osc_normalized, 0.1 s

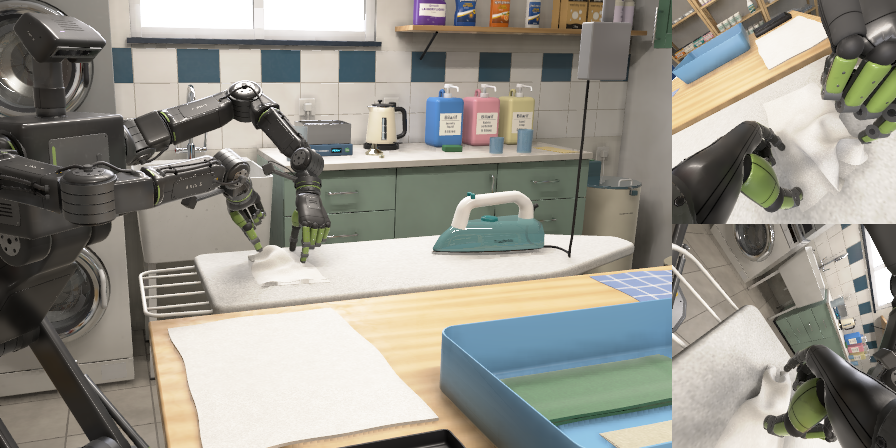R 426 180 59, 29 29 -91, -70 71 0, 48, tips 15 4 124, 15 89 125, 6 44 74, -10 40 66, -22 39 59. L 486 275 18, -20 -10 -98, -75 65 8, 39, tips 16 -9 124, 15 -83 126, 7 -43 74, -10 -40 66, -21 -39 60. Camera 1248 -1046 462, -44 87 -24, 89 45 1

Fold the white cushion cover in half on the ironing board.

[0.034, -0.041, -0.026, 0.000, 0.000, -0.013, 0.01, 0.000, 0.000, 0.000, 0.000, 0.000, 0.000, 0.000, 0.000, 0.000, 0.000, 0.000, 0.000, 0.000, 0.000, 0.000, 0.013, -0.007, 0.000, 0.000, 0.000, 0.000, 0.17, 0.000, 0.000, 0.000, 0.000, 0.000, 0.000, 0.000, 0.000, 0.000, 0.000, 0.000, 0.000, 0.000, 0.000, 0.000]
